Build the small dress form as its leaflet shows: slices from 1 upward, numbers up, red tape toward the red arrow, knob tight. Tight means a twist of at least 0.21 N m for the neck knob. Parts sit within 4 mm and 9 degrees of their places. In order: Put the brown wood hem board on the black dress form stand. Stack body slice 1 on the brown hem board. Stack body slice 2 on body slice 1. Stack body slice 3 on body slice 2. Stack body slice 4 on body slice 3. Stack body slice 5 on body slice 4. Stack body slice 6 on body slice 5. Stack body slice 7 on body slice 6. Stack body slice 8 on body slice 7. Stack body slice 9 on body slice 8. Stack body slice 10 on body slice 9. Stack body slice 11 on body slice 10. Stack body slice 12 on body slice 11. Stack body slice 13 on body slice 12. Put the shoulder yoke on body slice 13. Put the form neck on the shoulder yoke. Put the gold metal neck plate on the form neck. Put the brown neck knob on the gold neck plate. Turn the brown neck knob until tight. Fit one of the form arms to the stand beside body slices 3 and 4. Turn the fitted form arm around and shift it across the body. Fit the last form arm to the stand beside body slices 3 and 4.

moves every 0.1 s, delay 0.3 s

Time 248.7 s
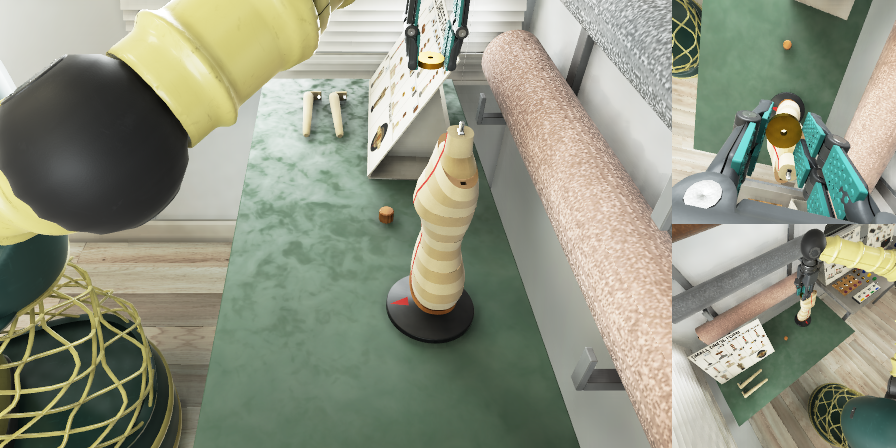C542 R531575416499600501600501497034e459550325

R506514482
R503511490
R501506494
R500502498
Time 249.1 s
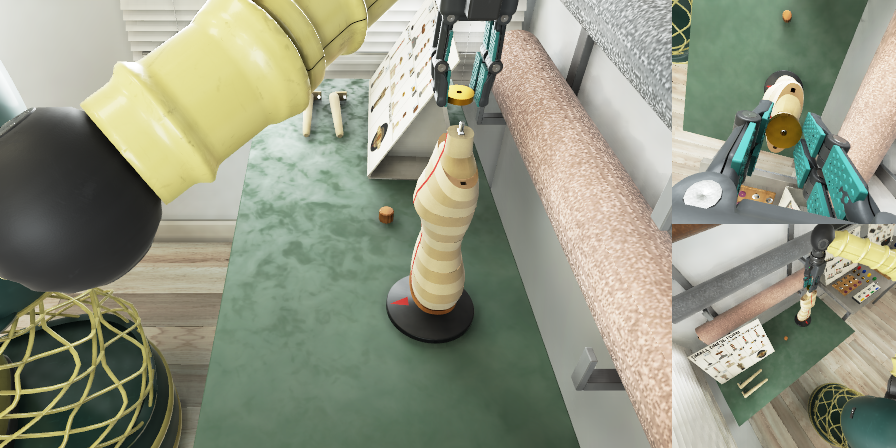C542 R537578399500600501600500501034e457555317

hold
hold
hold
hold
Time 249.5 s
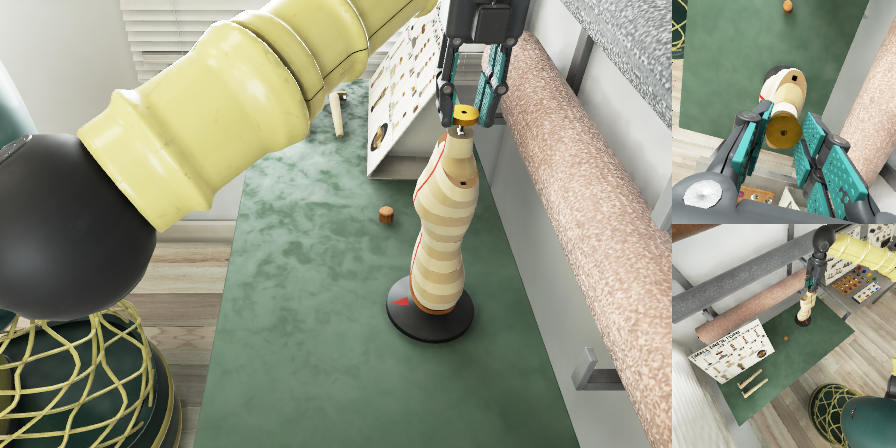C542 R538582396500600501600500501034e456558314

R498499501
hold
R499499501
hold
hold
